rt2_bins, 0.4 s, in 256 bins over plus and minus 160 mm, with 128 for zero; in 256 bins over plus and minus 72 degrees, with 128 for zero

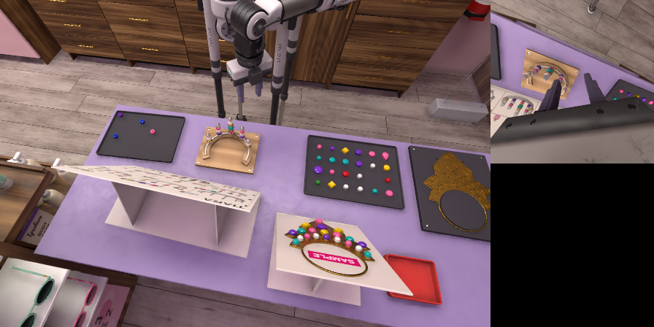R 518 167 166, -1 0 -100, -72 69 1, 44. Base. Camera 1027 354 714, -46 -19 -87, -35 93 -1

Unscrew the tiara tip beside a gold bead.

0 162 102 121 128 128 174 195 128 128 128
